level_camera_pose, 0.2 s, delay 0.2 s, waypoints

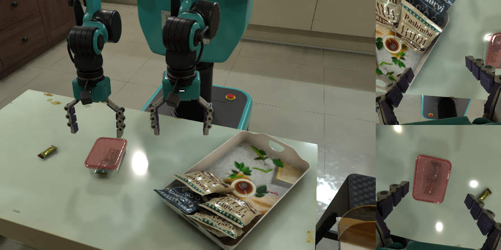R -247 575 735, -3 99 -13, -99 -1 14, 116. L -16 526 682, -1 100 1, -100 -1 -1, 110. Camera 680, 0 60 80, 100 0 0
R438644434497599487401499514116 L496631420499600501400499499110

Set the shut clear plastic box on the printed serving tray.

R443648432498599486401500513116 L525630415500600501404500471110
